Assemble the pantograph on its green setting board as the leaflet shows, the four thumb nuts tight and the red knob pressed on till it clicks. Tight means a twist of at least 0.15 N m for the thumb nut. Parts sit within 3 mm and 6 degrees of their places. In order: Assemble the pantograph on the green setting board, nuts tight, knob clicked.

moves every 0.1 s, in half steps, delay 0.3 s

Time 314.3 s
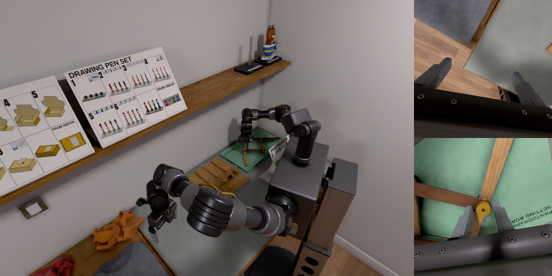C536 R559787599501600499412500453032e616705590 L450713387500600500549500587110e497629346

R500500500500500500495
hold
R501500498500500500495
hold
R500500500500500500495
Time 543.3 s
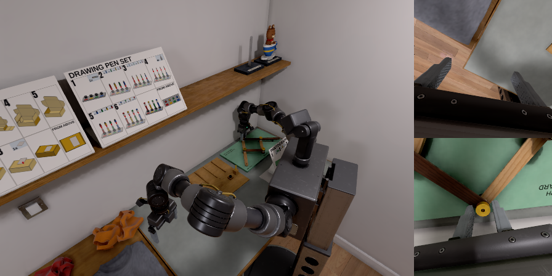C536 R560787634500600500450500413033e596697588 L450713387500600500549500587110e497629346

R500500500500394500500e500496500
R500500500500394500500
R500500500500392500500e498502499
R500500500500394500500
R500500500500394500500e500502500
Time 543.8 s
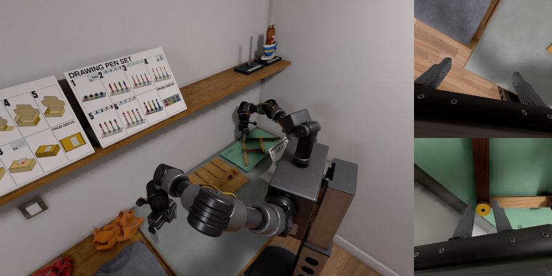C536 R560787634500600500536500407033e596695588 L450713387500600500549500587110e497629346

R500500500500404500500
R500498500500424500500
R500498500500450500500e500500500
hold
R500500500500494500500
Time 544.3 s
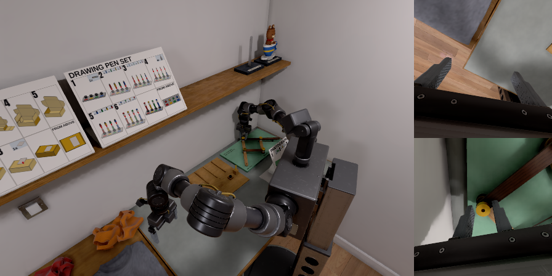C536 R560787634500600500593500463033e596694588 L450713387500600500549500587110e497629346

hold
R500500500500500500497
R501500498500500500497
hold
R500500500500500500497
hold
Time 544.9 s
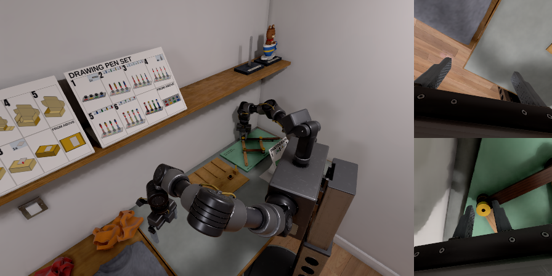C536 R560787634500600500596500473031e596695588 L450713387500600500549500587110e497629346

R500500500500500500497
hold
R500498500500502500497
hold
R500500500500500500497
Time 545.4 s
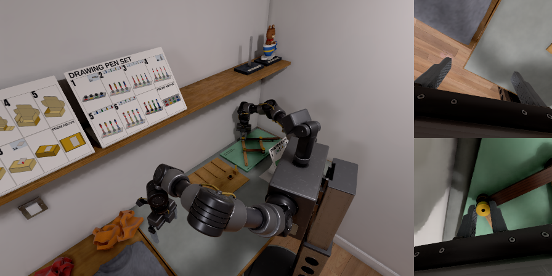C536 R560787634500600500596500474024e596695588 L450713387500600500549500587110e497629346

hold
R500500500500500500497
R500500500500500500497
R500500500500500500497
R500500500500500500497
R500500500500500500497
R500500500500500500497
R500500500500502500497
R500500500500518500497
R500498500500538500497
R500500500500564500497
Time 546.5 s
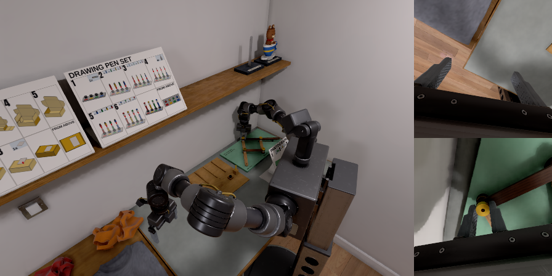C536 R560787634500600500596500473023e595695588 L450713387500600500549500587110e497629346

R500500500500582500497
R500500500500592500497
R500500500500594500497
R500500500500594500497
R500500500500596500497
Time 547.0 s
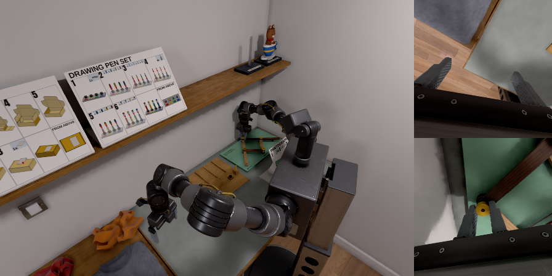C536 R560787634500600500575500433023e595697588 L450713387500600500549500587110e497629346

R500500500500594500500
R500500500500594500500
R500500500500594500500e502500501
R500500500500596500497
R500500500500594500500e503496499
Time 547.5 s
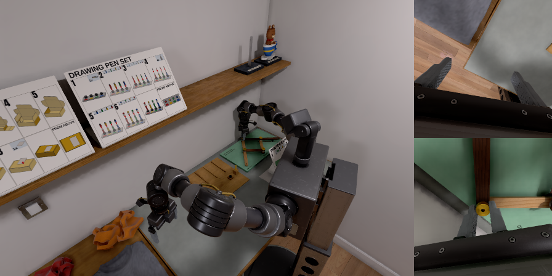C536 R560787634500600500504500400023e595701588 L450713387500600500549500587110e497629346

R500500500500594500500
R500500500500596500500e500496500
R500500500502596501500
R500500500502596501497e506498501
R500500500500592500500
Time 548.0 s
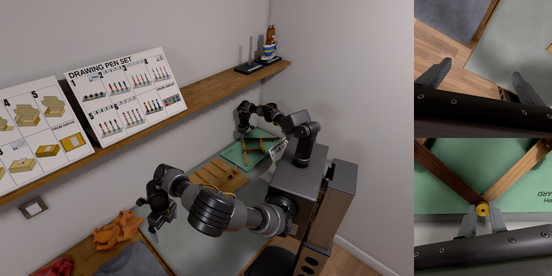C536 R560787634500600499432500427023e595701588 L450713387500600500549500587110e497629346

R500500500500576500500
R500500500500558500500
R500500500500532500500
hold
hold
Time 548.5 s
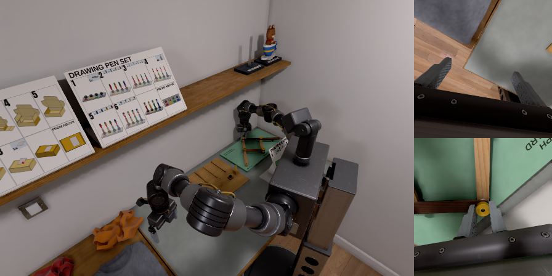C536 R560787634500600500400500492023e595702587 L450713387500600500549500587110e496628346

hold
R500500500500500500514
R500500500500500500510
hold
hold
R500500500500496500500
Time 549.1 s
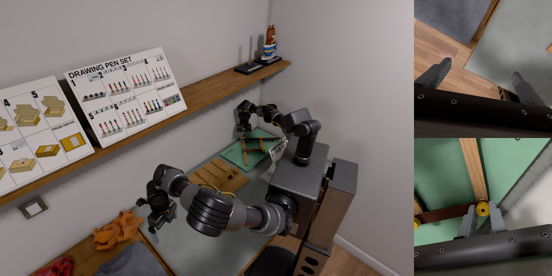C536 R560787634500600500400500501025e594702587 L450713387500600500549500587110e496628346

R500500500500480500500e507488504
R500498500500458500500
R501498498500430500500
R500496500499408502500
R501500498500396500500
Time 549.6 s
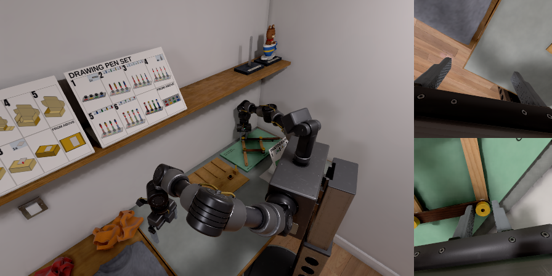C536 R560787634500600500400500493033e595701588 L450713387500600500549500587110e497629346

R500500500500394500500
R500500500500394500500
R502500501500394500500
R500500500500392500500
R500500500500394500500
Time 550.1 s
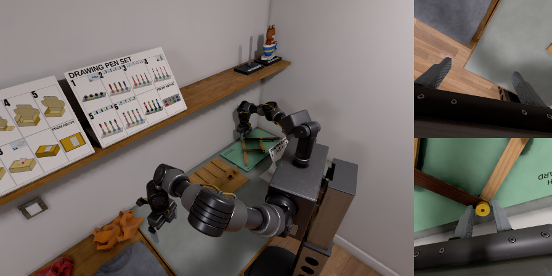C536 R560787634500600500435500424033e596698588 L450713387500600500549500587110e497629346

R498500499500392500500
R500498500500392500500e498494499
R500500500500394500500
R500500500500394500500e498502499
R500502500500394500500
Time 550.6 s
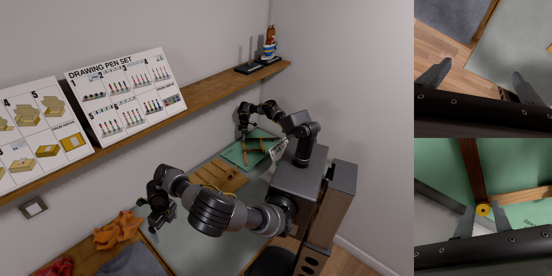C536 R560787634500600500519500402033e595695588 L450713387500600500549500587110e497629346

R500498500500398500500e502500501
R500500500500414500500
R500498500500436500500e503504499
R500498500500464500500
hold
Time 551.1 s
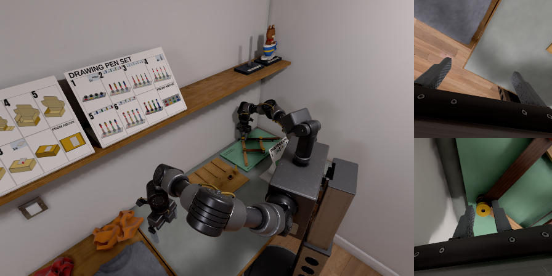C536 R560787634500600500588500452033e595695588 L450713387500600500549500587110e497629346

hold
R501500498500500500497
hold
hold
R500500500500500500497
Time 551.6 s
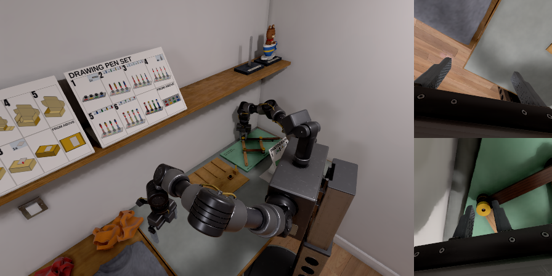C536 R560787634500600500596500473033e596695588 L450713387500600500549500587110e497629346

hold
R500500500500500500497
hold
R500500500500500500497
hold
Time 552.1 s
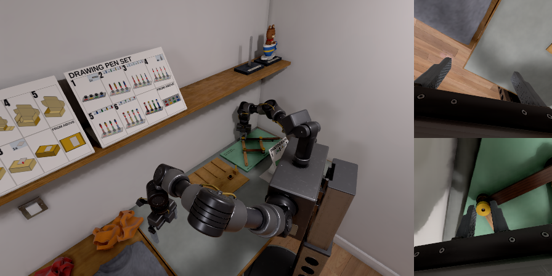C536 R560787634500600500596500473025e596695588 L450713387500600500549500587110e497629346

R500500500500500500497
R500500500500502500497
R500500500500502500497
R500500500500500500497
R500500500500500500497
R500500500500500500497
R500500500500500500497
R500500500500508500497
R500500500500526500497
R500500500500550500497
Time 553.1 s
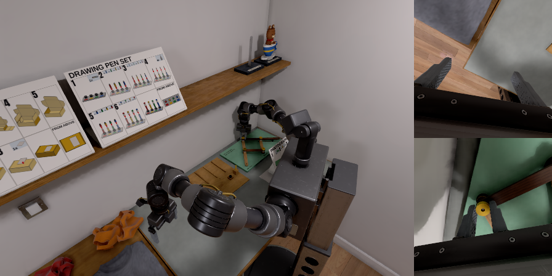C536 R560787634500600500596500473024e596695588 L450713387500600500549500587110e497629346

R500500500500574500497
R500500500500588500497
R500500500500594500497
R500500500500594500500
R500500500500596500500
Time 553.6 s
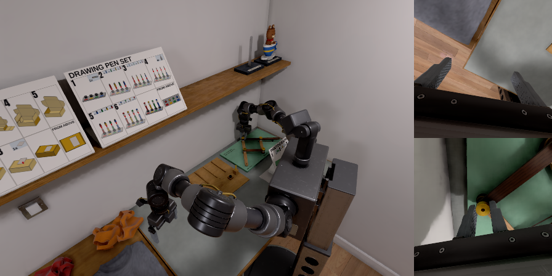C536 R560787634500600500580500440024e596697588 L450713387500600500549500587110e497629346

R500500500500596500500
R500500500500594500500
R500500500500594500500e502500501
R500502500500594500500
R500502500500596500500e502496501
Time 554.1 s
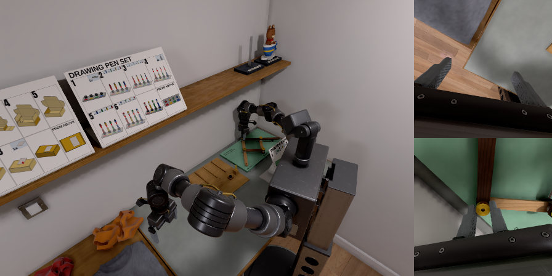C536 R560787634501600500512500401024e595701588 L450713387500600500549500587110e497629346

R500502500500596500500 Le496494498
R500502500500594500500
R500500500500594500500e501500498
R501500498500582500500
R501500498500560500500
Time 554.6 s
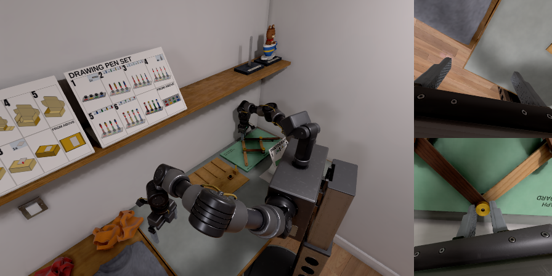C536 R560787634500600500437500422025e595700588 L450713387500600500549500587110e497629346

R501500498500542500497
R500500500500532500497
R500500500500532500500e498496499
R500500500500494500497e500498500
hold
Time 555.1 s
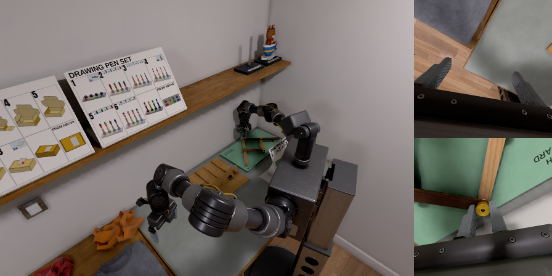C536 R560787634500600500406500467023e595701588 L450713387500600500549500587110e498630346

hold
R500500500500500500497
R500500500500500500497
R500500500500500500490
R500500500500500500490
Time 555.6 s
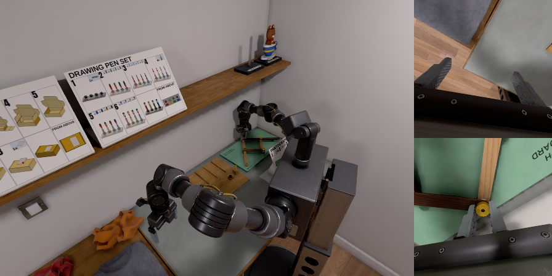C536 R560787634500600500406500466023e596701588 L450713387500600500549500587110e498630346

R500500500500502500490
R500500500500506500500
R500500500500512500500
R500500500500516500500
R500500500500516500500
R500500500500516500500
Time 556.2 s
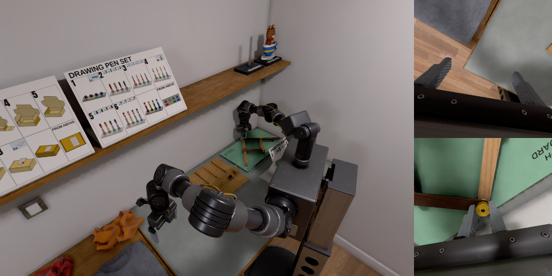C536 R560787634500600500405500468022e595701588 L450713387500600500549500587110e498630346

R500500500500516500500e502494501
R500500500500516500500
R501500498500516500500
R501500498500516500500
R500500500500516500500
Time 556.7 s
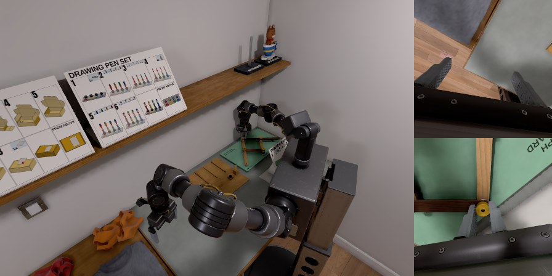C536 R560787634500600500402500480022e596701588 L450713387500600500549500587110e498630346

R500500500500512500500
R500500500500508500500
R500500500500508500500
R500500500500508500500
hold
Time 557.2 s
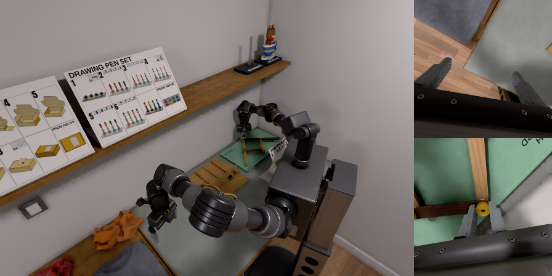C536 R560787634500600500400500491022e596701588 L450713387500600500549500587110e498630346

R500500500500506500500
R500500500500508500500
R500500500500508500500
R500500500500508500500
hold
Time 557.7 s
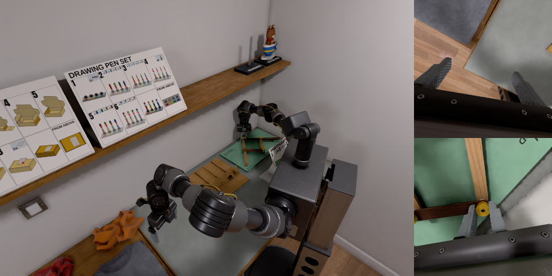C536 R560787634500600500400500495022e596701588 L450713387500600500549500587110e498630346

R500500500500506500500
R500500500500508500500
R500500500500508500500
R500500500500508500500
hold
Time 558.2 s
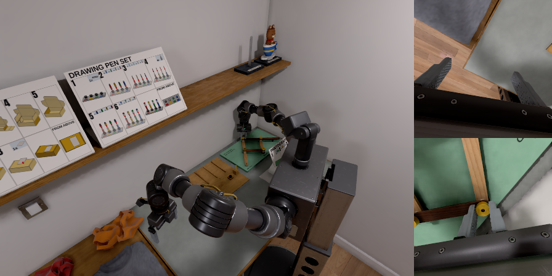C536 R560787634500600500400500499022e596702588 L450713387500600500549500587110e498630346

R500500500500508500500
R500500500500508500500
R500500500500508500500
R500500500500506500500
R500498500500508500500
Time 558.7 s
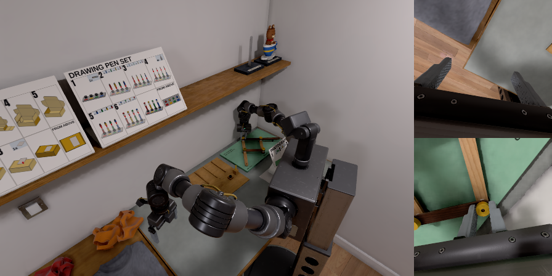C536 R560787634500600500400500503022e595702588 L450713387500600500549500587110e498630346

R500498500500508500500
R500498500500508500500
R500498500500508500500
hold
hold
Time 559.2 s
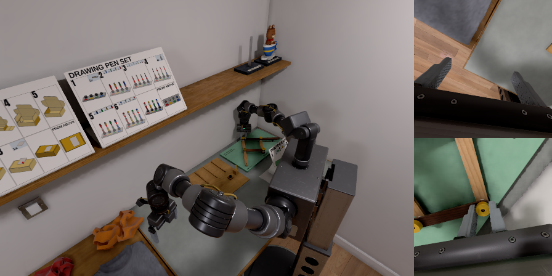C536 R560787634500600500400500507022e596702588 L450713387500600500549500587110e498630346

hold
hold
hold
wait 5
R500500500500508500500
R500500500500514500500
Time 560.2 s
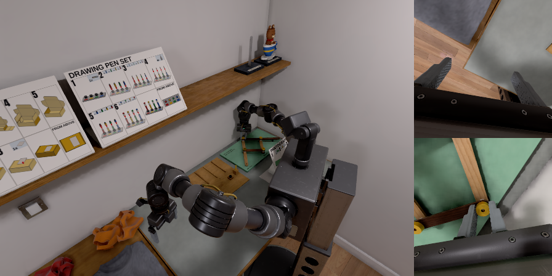C536 R560787634500600500400500510022e595702588 L450713387500600500549500587110e498630346

R500500500500518500500
R500500500500516500500
R500500500500496500500
hold
hold
hold
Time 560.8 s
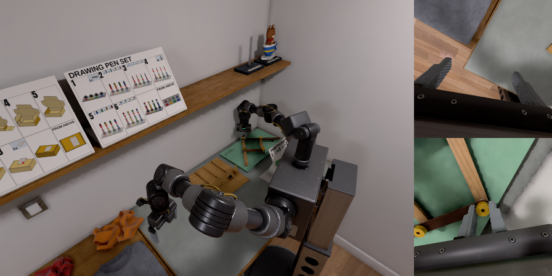C536 R560787634500600499402500518022e595702588 L450713387500600500549500587110e498630346

hold
R500500500500502500500
R500500500500504500500
R500500500500508500500
R500500500500510500500
R501500498500510500500
R501500498500510500500
